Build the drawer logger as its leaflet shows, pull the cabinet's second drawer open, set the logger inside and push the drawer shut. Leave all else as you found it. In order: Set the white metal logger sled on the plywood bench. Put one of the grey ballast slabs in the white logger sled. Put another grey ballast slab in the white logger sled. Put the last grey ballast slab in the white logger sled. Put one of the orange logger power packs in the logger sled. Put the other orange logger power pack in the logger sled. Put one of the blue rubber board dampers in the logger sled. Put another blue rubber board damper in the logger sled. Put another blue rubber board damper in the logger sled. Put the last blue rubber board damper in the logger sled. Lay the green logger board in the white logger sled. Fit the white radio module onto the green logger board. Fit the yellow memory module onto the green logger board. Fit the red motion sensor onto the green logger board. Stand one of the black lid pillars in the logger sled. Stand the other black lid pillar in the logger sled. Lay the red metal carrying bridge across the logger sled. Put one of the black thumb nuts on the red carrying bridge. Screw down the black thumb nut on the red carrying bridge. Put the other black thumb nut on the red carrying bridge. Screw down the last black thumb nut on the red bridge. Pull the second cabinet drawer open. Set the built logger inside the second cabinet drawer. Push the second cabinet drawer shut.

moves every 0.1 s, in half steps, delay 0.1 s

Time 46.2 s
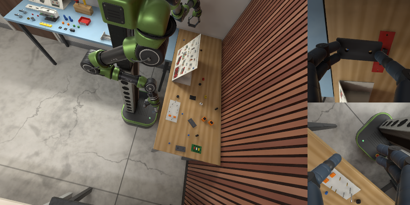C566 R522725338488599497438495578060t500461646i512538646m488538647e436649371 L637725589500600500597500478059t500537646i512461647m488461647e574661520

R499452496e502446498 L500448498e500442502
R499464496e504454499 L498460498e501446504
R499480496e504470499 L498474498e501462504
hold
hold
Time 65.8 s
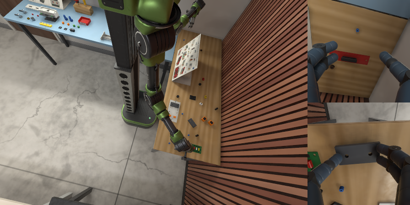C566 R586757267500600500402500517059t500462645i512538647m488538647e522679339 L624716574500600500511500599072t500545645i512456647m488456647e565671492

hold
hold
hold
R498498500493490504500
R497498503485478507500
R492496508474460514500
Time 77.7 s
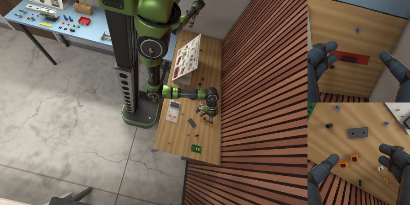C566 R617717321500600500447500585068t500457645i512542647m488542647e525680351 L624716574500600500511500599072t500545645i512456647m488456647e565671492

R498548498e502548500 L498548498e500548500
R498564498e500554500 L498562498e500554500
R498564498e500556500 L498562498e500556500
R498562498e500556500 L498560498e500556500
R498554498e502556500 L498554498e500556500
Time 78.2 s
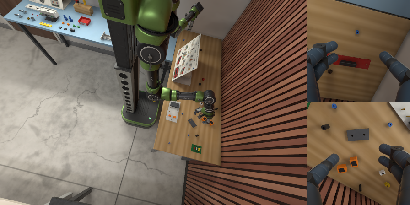C566 R617726321500600500447500585068t500457645i512542647m488542647e524688351 L624726574500600500511500599072t500545645i512456647m488456647e564679492

R498556498e502556500 L498556498e500556500
R498554498e502556500 L498554498e500556500
R498556498e502556500 L498554498e500556500
R498550498e504556499 L498548498e500556500
R498536498e506550499 L498534498e502550502
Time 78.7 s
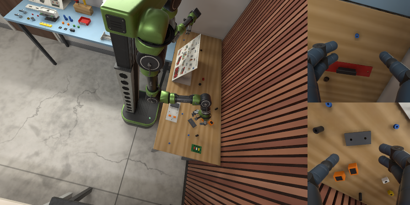C566 R617739321500600500447500585068t500457645i512542647m488542647e524702351 L624738574500600500511500599072t500545645i512456647m488456647e564693492

hold
hold
hold
hold
R497522497
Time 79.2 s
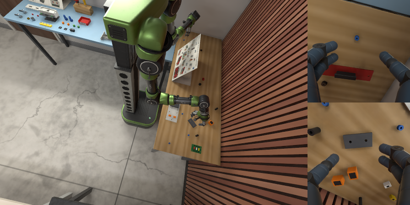C566 R617742321500600500447500584068t500457645i512542647m488542647e525706351 L624742574500600500511500599072t500545645i512456647m488456647e565697492

R499542496
R497554497
R499552496
R497536497
hold
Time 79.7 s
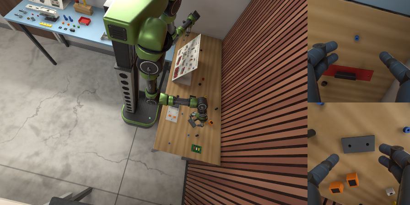C566 R617750321500600500447500585068t500457645i512542647m488542647e524706351 L624742574500600500511500599072t500545645i512456647m488456647e565697492

hold
R498502498
hold
hold
R498516498500502500500
R498530500
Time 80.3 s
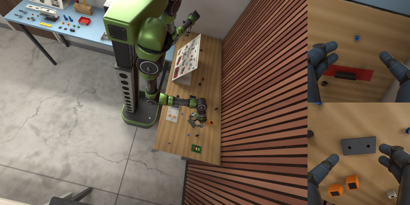C566 R617752320500600500447500585068t500457645i512542647m488542647e523706352 L624742574500600500511500599072t500545645i512456647m488456647e565697492

R498542500
R500544500
R500542500
R500534500
R500522500
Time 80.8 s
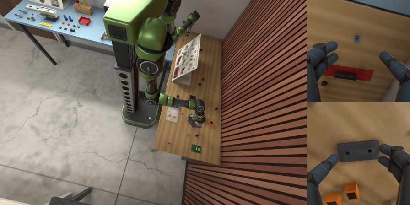C566 R617761321500600500447500585068t500457645i512542647m488542647e523706352 L624742574500600500511500599072t500545645i512456647m488456647e565697492

hold
hold
R498500498t500504500i500496500m500496500
Rt500505500i500495500m500495500
Rt500505500i500495500
Rt500505500i500495500m500495500
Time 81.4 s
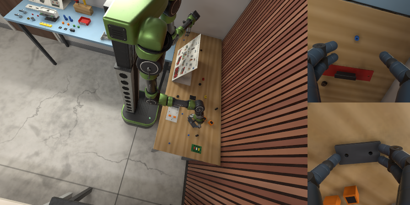C566 R618762321500600500447500585062t500461645i512539647m488540647e523706352 L624742574500600500511500599072t500545645i512456647m488456647e565697492

Rt500505500i500495500m500495500
Rt500505500i500499500m500495500
Rt500503500i500498500m500498500
Rt500510498i500492499m500492499
Rt500516496i500487498m500487498
R498496498t500519496i500485498m500485498
R496486499500500500500
R495472497
R498460498
R498462498
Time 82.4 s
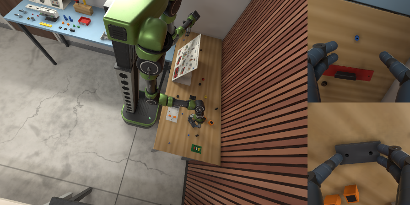C566 R617760321500600500447500585059t500463645i512539647m488539647e523706352 L624742574500600500511500599072t500545645i512456647m488456647e565697492

R498472498
hold
hold
hold
hold
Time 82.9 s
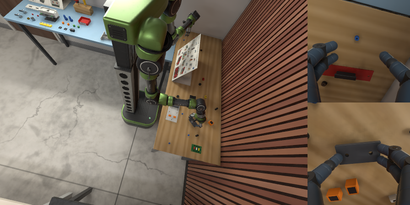C566 R617755321500600500447500585059t500463645i512539647m488539647e523706352 L624742574500600500511500599072t500545645i512456647m488456647e565697492

R484494512500492500500
R470492529500484500500
R447488555500470500500
R427486578500460500500
R411482596500450500500
R399480607502444500500
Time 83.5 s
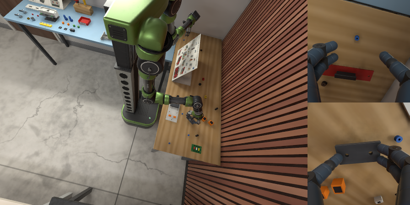C566 R611754328500600500436500577059t500463645i512539647m488539647e514707353 L624742574500600500511500599072t500545645i512456647m488456647e565697492

R394478612502442500500
R394476612502440500500
R401476606502444500500
R411478598502448502500
R429486577502460502500
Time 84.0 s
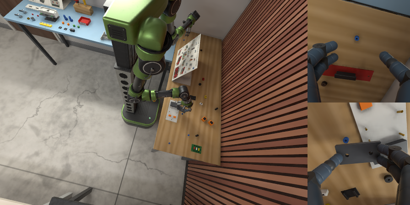C566 R589749352500600499410501543059t500463645i512539647m488539647e486703350 L624742574500600500511500599072t500545645i512456647m488456647e565697492

R447496557502470502500
R466500532502482500500
hold
hold
hold
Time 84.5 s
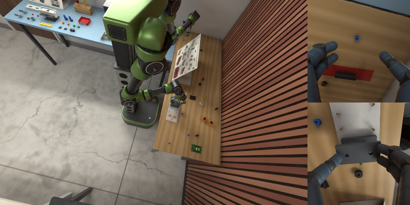C566 R581749361500600500404500528059t500463645i512539647m488539647e480700345 L624742574500600500511500599072t500545645i512456647m488456647e565697493

R498498500
hold
R498506500502500502500
R498516498
R497524497502500502500
R497524497
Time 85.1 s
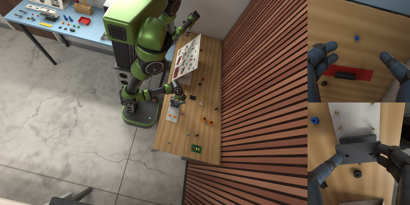C566 R581751362499600501404499527059t500463645i512539647m488539647e480700346 L624742574500600500511500599072t500545645i512456647m488456647e565697492

R497520497
R500514498
R498510498
hold
R498506498
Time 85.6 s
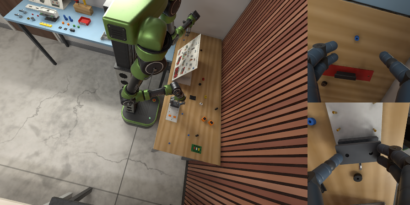C566 R581753361500600501404499527059t500463645i512539647m488539647e480700346 L624742574500600500511500599072t500545645i512456647m488456647e565697492

hold
hold
R498498498
R498492498
hold
R498492498
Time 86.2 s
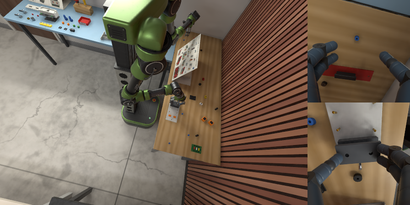C566 R581753361499600501404499527059t500463645i512539647m488539647e480700346 L624742574500600500511500599072t500545645i512456647m488456647e565697492

hold
hold
hold
R497502497502500500500
R497506495504500499500
R497510495
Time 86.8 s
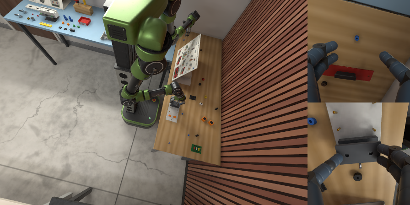C566 R581753361499600502404499527059t500463645i512539647m488539647e480700346 L624742574500600500511500599072t500545645i512456647m488456647e565697492

R497510497
hold
R498504498
hold
hold
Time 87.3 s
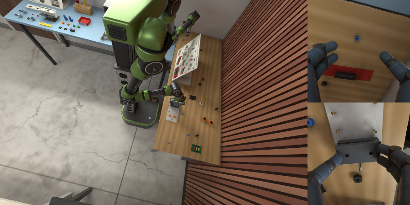C566 R581755361499600503404499527059t500463645i512539647m488539647e479700347 L624742574500600500511500599072t500545645i512456647m488456647e565697492

hold
R498506498
R498512498
hold
R498506498
hold
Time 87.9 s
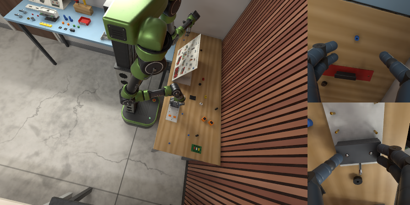C566 R581756361499600503404499527059t500463645i512539647m488539647e479700347 L624742574500600500511500599072t500545645i512456647m488456647e565697492

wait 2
Rt500518496
Rt500512498i500489498m500489498
Rt500501500i500498500m500498500
Rt500493501i500503500m500503500
Rt500492501i500505500m500504500
Rt500491500m500505500
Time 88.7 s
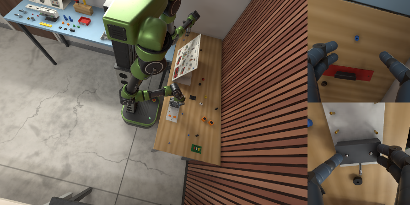C566 R581756361500600503404499527062t500461646i512540647m488540647e479700347 L624742574500600500511500599072t500545645i512456647m488456647e565697492

Rt500494500m500503500
Ri500501500
R498496498t500501500
R497486497
R497472497
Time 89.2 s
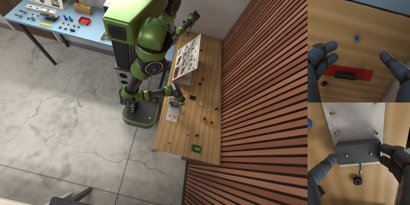C566 R581756361499600503404499527072t500454646i512544647m488543647e479700347 L624742574500600500511500599072t500545645i512456647m488456647e565697492

R497458497
R499454496
R500464498
hold
R498492498
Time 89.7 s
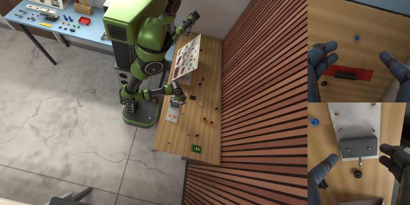C566 R581749361500600503404499527071t500455646i512544647m488543647e480700347 L624742574500600500511500599072t500545645i512456647m488456647e565697492

hold
hold
hold
R508492490502512500500t500508500i500492500m500492500
R518482480505526497500t500502500i500499500m500499500
R533468466509548496500t500507499i500494499m500494499
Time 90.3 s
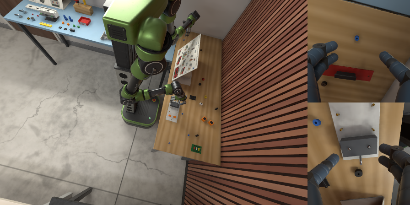C566 R581748360500600503405499530065t500459646i512540647m488540647e480700347 L624742574500600500511500599072t500545645i512456647m488456647e565697492

R544456457513564495500t500505500i500495500m500495500
R552452449517578494500t500505500i500495500m500495500
R557452444521586491500t500501500i500499500m500499500
R556458440521590491500t500508499i500494499m500494499
R554464441523592491500t500502500i500497500m500498500
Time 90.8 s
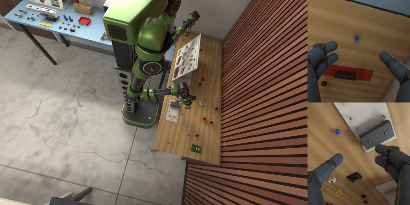C566 R592739350509599514434496575053t500465645i512535646m488535647e492704353 L624742574500600500511500599072t500545645i512456647m488456647e565697492

R552470441525592490500t500506499i500495499m500495499
R553476443525592490500t500498500i500500501m500501500
R553482445526590488500m500501500
R554486447526590488500
R554494449528590488500i500501500
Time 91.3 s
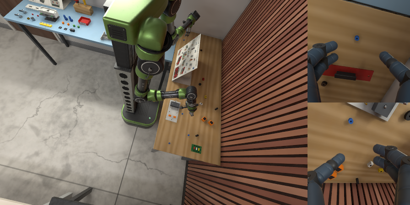C566 R603735341525595520484483597049t500467645i512533647m488533646e503706354 L624742574500600500511500599072t500545645i512456647m488456647e565697492

R557498452528590490500
R559508460530588489500
R562514468530588489500
R565520477530588489500
R568522485530590489500
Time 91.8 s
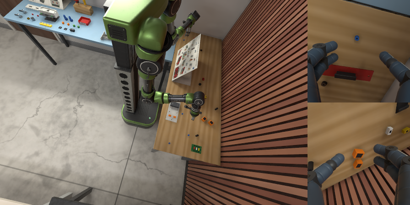C566 R616735333545588517541463584050t500466645i512533647m488533646e516707353 L624742574500600500511500599072t500545645i512456647m488456647e565697492

R571526498530590489500
R572526511531590491500
R573526523531590491500
R573522533531590491500
R571516544528590490500
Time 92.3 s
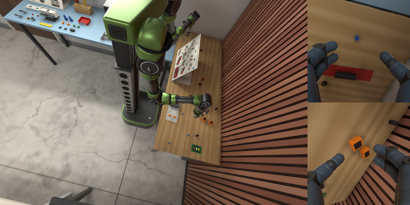C566 R631741334557582503576446536050t500466645i512533647m488533646e528705351 L624742574500600500511500599072t500545645i512456647m488456647e565697492

R571506554526590490500
R565498561527592492500
R560492567527592492500
R554486566527592492500
R547482563527592494500
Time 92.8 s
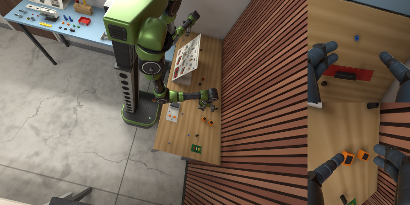C566 R646741346556580478573440469050t500466645i512533647m488533646e543702353 L624742574500600500511500599072t500545645i512456647m488456647e565697492

R539478557530590495500
R534476550530590495500
R531478538532590497500
R528480524533590499500
R526484508535590500500
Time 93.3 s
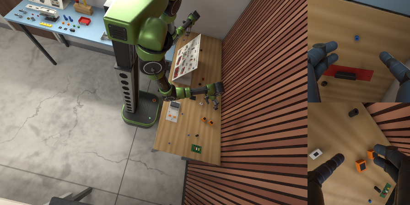C566 R654737355539585464536450421050t500466645i512533647m488533646e553697356 L624742574500600500511500599072t500545645i512456647m488456647e565697492

R525490494537588502500
R526496478537588502500
R524502462538586504500
R522510442540586503500
R519518422540586503500
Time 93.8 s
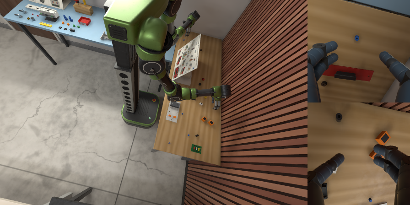C566 R659737351515594470481473406050t500466645i512533647m488533646e561693353 L624742574500600500511500599072t500545645i512456647m488456647e564697492

R513526401540586503500
R507532386540586503500
R499538377539582501500
R491544379535574500500
R488546400527558500500
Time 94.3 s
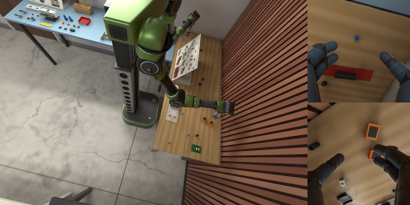C566 R660744330501600492431495428050t500466645i512533647m488533646e563691341 L624742574500600500511500599072t500545645i512456647m488456647e564697492

R489542431516538500500
R492530463508522500500
R496516482
hold
hold
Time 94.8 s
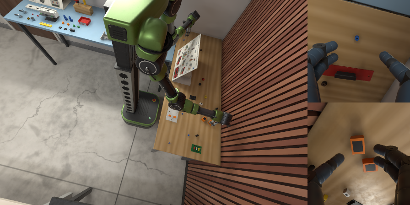C566 R659750321500600500419500441050t500466645i512533647m488533646e563691337 L624742574500600500511500599072t500545645i512456647m488456647e565697492

hold
R498518498
R500536498
R500546498
R502544500
R500540500502500498500
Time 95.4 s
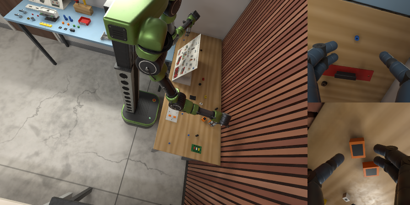C566 R660754321500600500419499441050t500466645i512533647m488533646e563690337 L624742574500600500511500599072t500545645i512456647m488456647e565697492

R498534500
R498522498
R498512498
hold
Rt500504500i500495499m500496500
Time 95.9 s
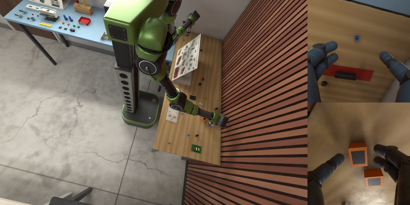C566 R660761321500600500419500441050t500466645i512533647m488533646e564690337 L624742574500600500511500599072t500545645i512456647m488456647e565697492

Ri500495499m500495500
Rt500504500i500495500
Rt500504500i500496500m500495500
Rt500504500i500496500m500495500
Rt500504500i500496500m500495500
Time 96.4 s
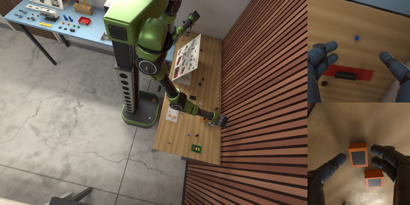C566 R660761321500600500419501441039t500471645i512527646m488527646e564689337 L624742574500600500511500599072t500545645i512456647m488456647e565697492

Rt500504500i500496500m500496500
Rt500504500i500496500m500496500
Rt500504500i500496500m500496500
Rt500504500i500496500m500496500
Rt500499500i500496500m500501500
Rt500504499i500498499m500497499
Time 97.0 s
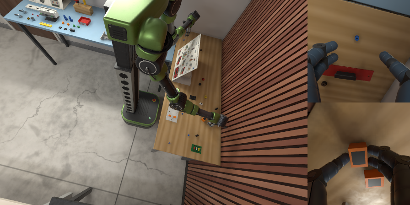C566 R660761321500600500419501441028t500477645i512521647m488522647e564689337 L624742574500600500511500599072t500545645i512456647m488456647e565697492

Rt500513495i500491497m500490497
Rt500522491i500485494m500483494
Rt500523490i500483493m500482493
Ri500482493m500481493
hold
